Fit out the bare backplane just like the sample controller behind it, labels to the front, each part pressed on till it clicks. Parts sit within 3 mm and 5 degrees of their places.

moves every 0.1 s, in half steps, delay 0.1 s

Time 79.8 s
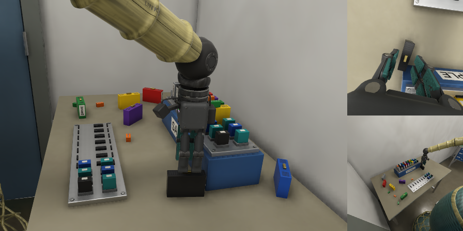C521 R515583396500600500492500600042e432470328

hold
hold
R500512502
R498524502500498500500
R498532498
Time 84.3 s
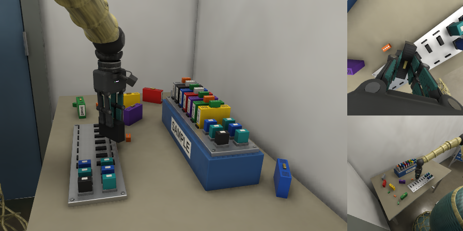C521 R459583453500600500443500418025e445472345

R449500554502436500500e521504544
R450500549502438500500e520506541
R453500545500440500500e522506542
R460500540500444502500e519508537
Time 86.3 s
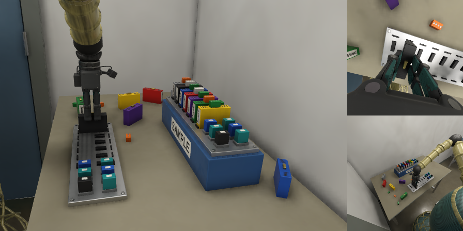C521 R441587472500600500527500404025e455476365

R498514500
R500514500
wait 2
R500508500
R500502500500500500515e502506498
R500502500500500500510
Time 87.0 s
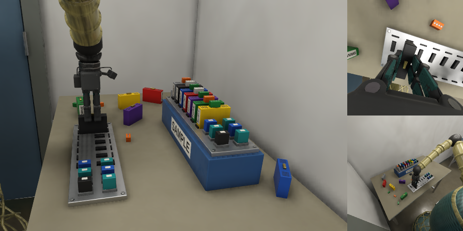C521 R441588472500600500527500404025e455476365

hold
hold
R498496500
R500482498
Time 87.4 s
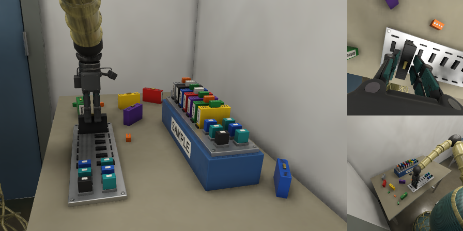C521 R441588472500600500527500404036e455477365

R500468498500502500500
R503462507500504500500
R508464520500506500500
R521474544498510500500e504492536
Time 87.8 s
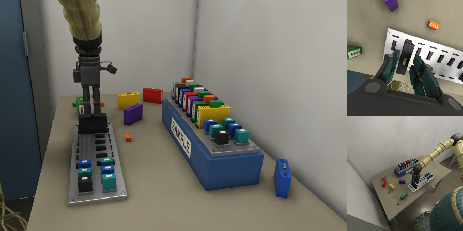C521 R441582472500600501526500403036e453473363

R532482567498514500506
R538492586500516500500
R544498598500518500500e519502590
R546502600500518500500e521512593
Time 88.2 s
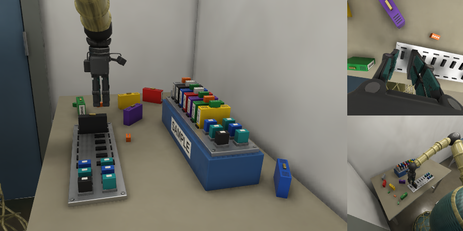C521 R448578485500600500516500401042e455472376

R550502601502518500500e517512592
R547500602502518498500e512512593
R545498604500516498500e508514594
R545500602500516498500e506518593
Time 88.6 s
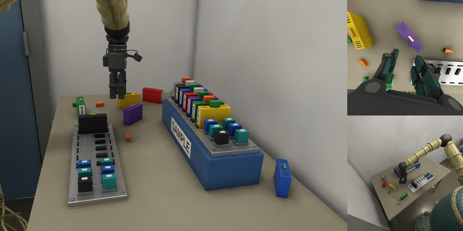C521 R458578507499600500503500400042e458474396

R548502601502516498500e505522591
R548504599502516498500e501524590
R548504599502516498500e498528592
R548502597500518498500e495530589
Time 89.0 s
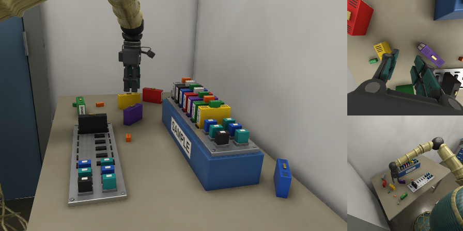C521 R467578529499600499490499400042e459479417

R547504594500518498500e493534589
R545510592502516498500e489536588
R544514589502516498500e487540585
R539512574501516496500e488538575
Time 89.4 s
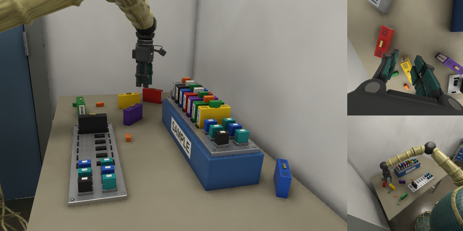C521 R477579550499600499478499403042e457487437

R530510558501514496500
R520508537502510498500
R512508521502506498500
hold
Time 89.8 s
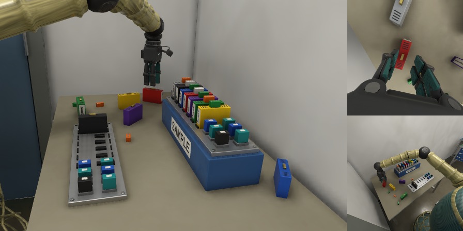C521 R484582563499600500468499405042e455494451

hold
hold
R500500500
hold
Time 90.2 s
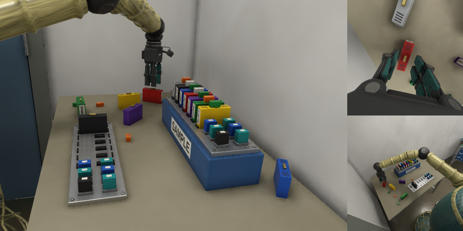C521 R484582564500600500467500406042e454495451

R502502500
R502500498
hold
hold
hold
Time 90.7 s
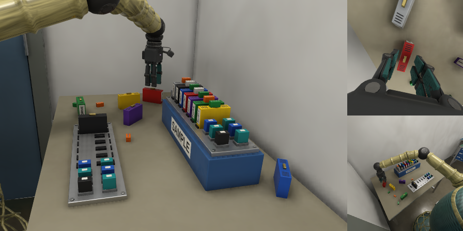C521 R485583564500600500467500406042e454495451

R500512500
R500524502
R498532502
R498532500
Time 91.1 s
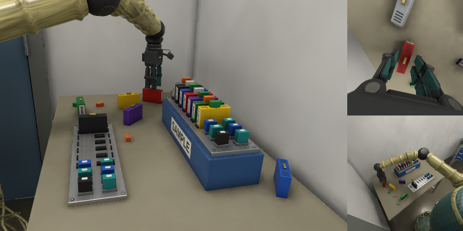C521 R485586564500600500467500406042e455496452

R498524498
R498514500
R498506502
hold
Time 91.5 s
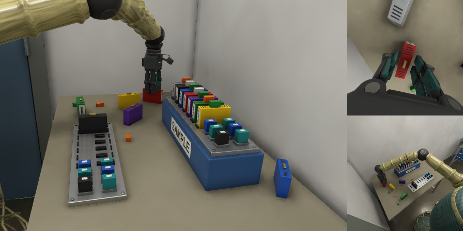C521 R485591564500600500467500406042e455498452

R500500500500500500460
R500498500500500500460
R500498500500500500460
hold
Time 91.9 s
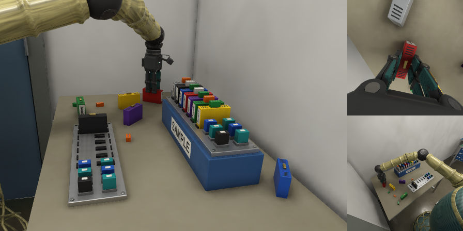C521 R485591564500600500467500406026e455498453

R500498500
R500486500
R500474502e498492498
R500462500e497486495
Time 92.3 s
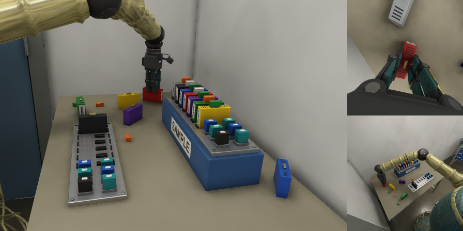C521 R485589564500600500467500406025e455498453

R500462500e497486497
R500474500
hold
hold
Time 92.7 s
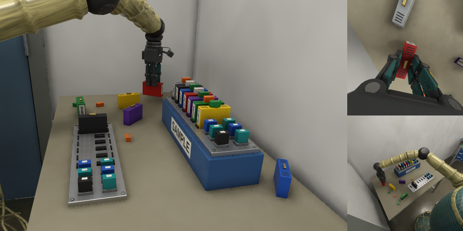C521 R485583564500600500467500406025e454495452

hold
R497486495500508500500
R493472486500518500500
R487460464500532500500
R482458443500544500500
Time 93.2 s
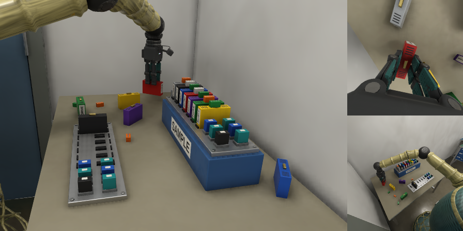C521 R484580563500600500461500408025e454492450

R474458423500554500500e497430428
R467462407500560502500e494426417
R465470398500562502500e488424415
R463478396498564502500e482426416
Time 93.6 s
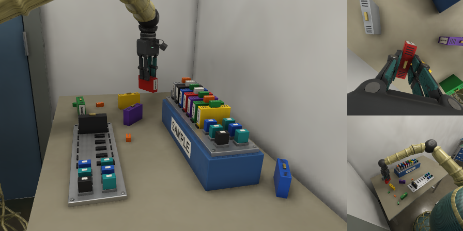C521 R479572547501600501429501430025e453477435

R465482396498564502500
R466482394500562502500
R464484392500560502500
R462488391498560502500e461436424
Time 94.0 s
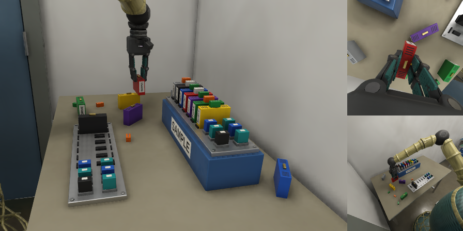C521 R472568525501600501405501470025e448460417

R462490391498562502500e457440425
R462490391500562502500
R462490391500562502500
R464492394498562502500
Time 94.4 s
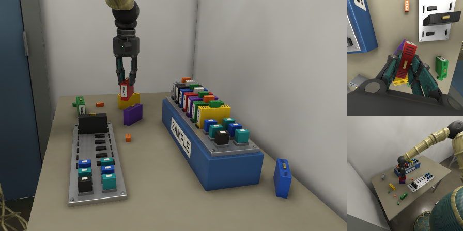C521 R465566504501600501401501510025e438446400

R463498396498562502500e441450444
R461504397498562502500e440454446
R463512396500562502500
R465518400500562502500
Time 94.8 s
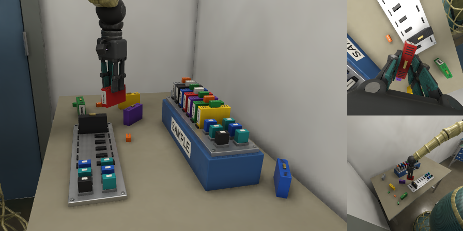C521 R456565478500600501419500559025e425435387

R469528409498558500500
R472538424498552500500e461474502
R476544440498544502500
R484548453498536502500
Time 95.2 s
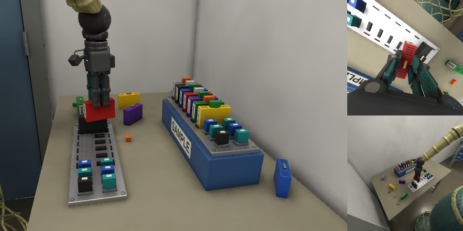C521 R449572458500600501452499588025e413427382

R492546472498526500500
R495538487498518500500
R499528496500510500500
R500518500
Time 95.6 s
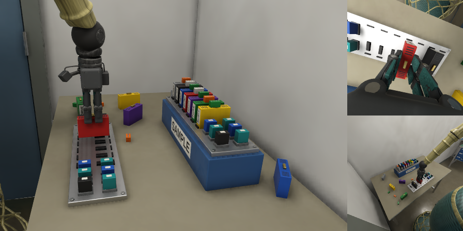C521 R447581451500600500472500596025e413426389

R500508500
R500500502
hold
hold
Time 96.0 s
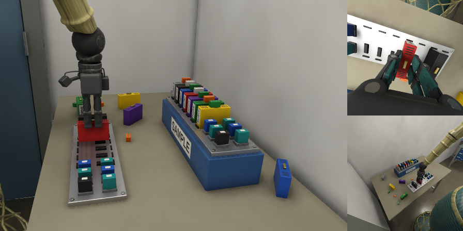C521 R447584451500600500473500596025e414427392

hold
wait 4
R500502502
R500506502
R500510502
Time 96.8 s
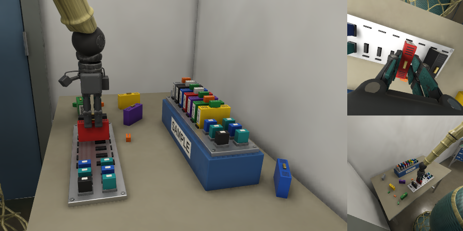C521 R447584451500600500473500596025e414427392

R500510500
R498512498
R498512498
R500516500e510508510
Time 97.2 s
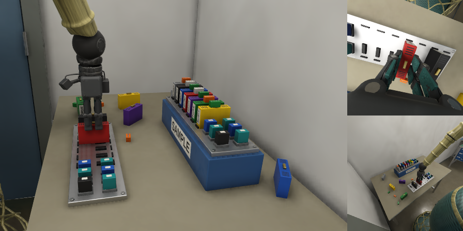C521 R447587451500600500473500596025e415428394

R500516500e510508510
R500514500e510506512
Re507504514
hold
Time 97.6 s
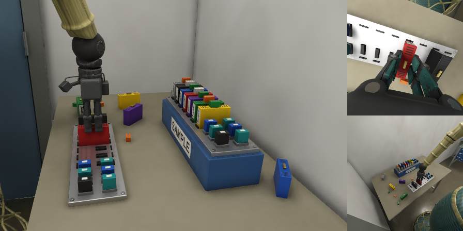C521 R447588451500600501473499596025e417428394

hold
R500508500
R500502500498500500514
R500500500498500500510
hold
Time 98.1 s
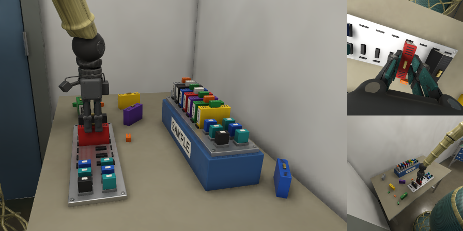C521 R447588451500600500473500596027e416428395

hold
R498496500
R500484500
R500470502500502500500
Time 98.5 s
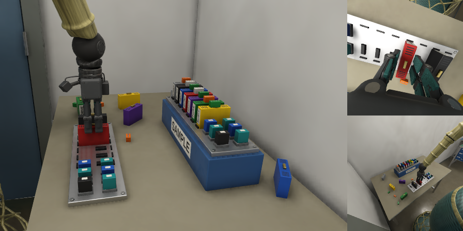C521 R447588451500600500473500596036e416428395

R501462513500508500500e480490477
R504462528500516500500e482490496
R509472553500528500500e488492536
R511484572500534500500e497496561
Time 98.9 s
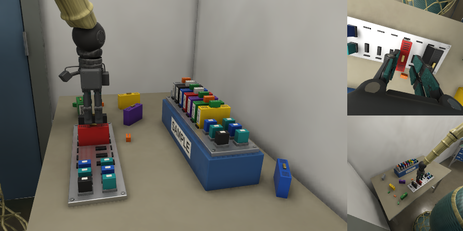C521 R447580454500600500479500598036e412426392

R509494553500524500500e513508525
Re531520472
Re539526445
R498500498e540530441
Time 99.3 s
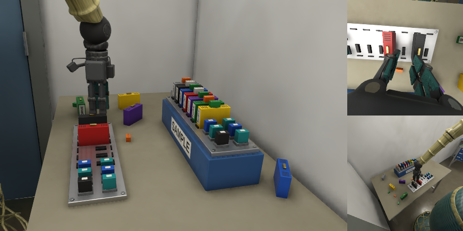C521 R449578464500600499496501600036e414427397

Re541534442
Re541536443
R500500498e543540444
Re543546442
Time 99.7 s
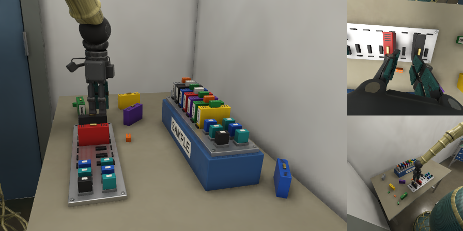C521 R449578464500600500496500600036e423434384

R500500500e543550442
Re543554444
R500500500500500500540e543556446
R506500530500512500540e538538494
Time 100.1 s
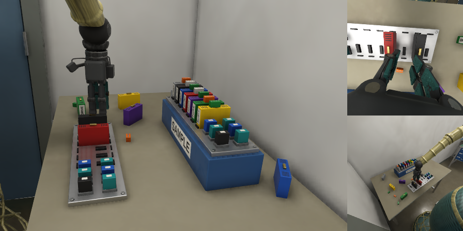C521 R449578464500600500495500600036e432444372

R514500577500530500540e526508567
R517502610500540502540e516492614
R515502618500542500534e510492621
R517504610500542498500e507496616
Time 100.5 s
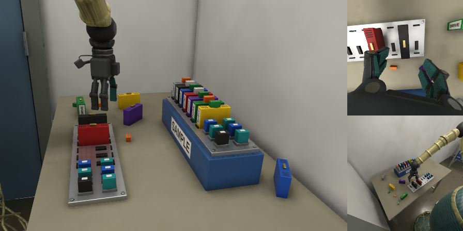C521 R451578478500600500514500599088e438448382

R520504607502542500500e502500613
R519506611502542500500e498506610
R518506613502542498500e496510610
R519508611502542498500e495514607
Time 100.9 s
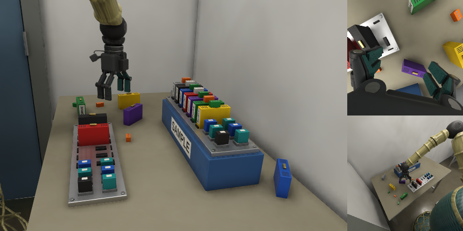C521 R455579501499600499545501589106e439448408

R519508609502542498500e491518607
R516510606500542498500e488520602
R514512603500540498500
R511514588502536498500
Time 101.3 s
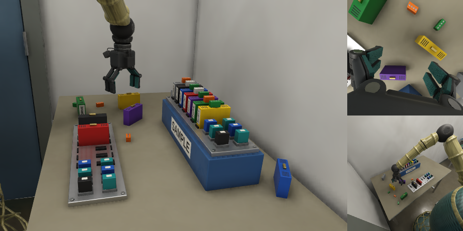C521 R458581525500600499571501571106e437452431

R510514568502532498500
R509512545502524498500
R505510524502516498500e497512522
R504506511502510500500e500508508
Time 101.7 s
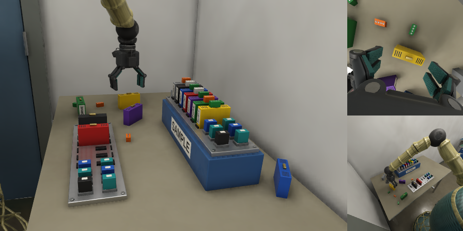C521 R460584541500600499585501552106e434457447

Re500502502
hold
hold
hold
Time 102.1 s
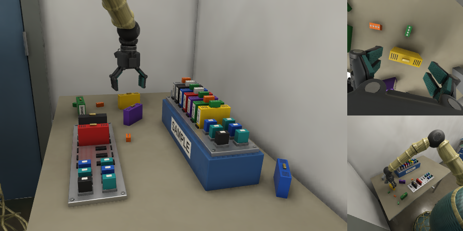C521 R461585542499600500588500548106e434458448

R500500498
hold
R500500498
hold
